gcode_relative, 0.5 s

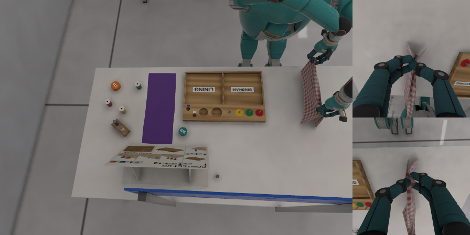R 365 129 154, 0 0 -100, -3 100 0, 0, tips 0 -7 146, 12 5 147, -12 6 147. L 636 132 153, 0 0 -100, 3 -100 0, 0, tips 0 4 141, 12 -5 144, -12 -5 144. Base. Camera 1070 -409 1216, -35 -10 -93, -5 99 -9

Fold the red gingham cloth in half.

T1 G91 G1 X-0.2 Y3.9 Z12.1 A0.0 B0.0 C0.0 S0.1
T2 G91 G1 X-0.3 Y4.2 Z13.0
